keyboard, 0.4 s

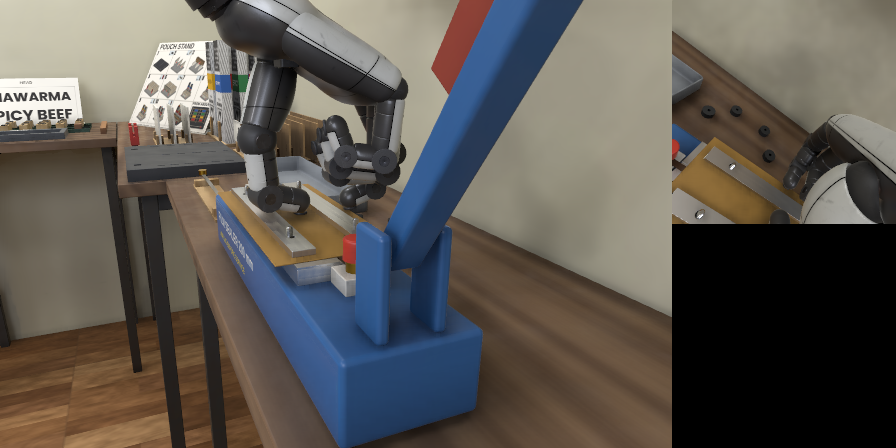R -9 132 437, 0 100 0, 92 0 38, 14, tips 24 41 154, 25 92 156, 9 61 106, -14 57 93, -30 55 84. Base. Camera 205, 0 31 95, 100 0 0

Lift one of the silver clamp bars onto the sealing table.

> x7 thumb 0 5 0 index 1 -6 0
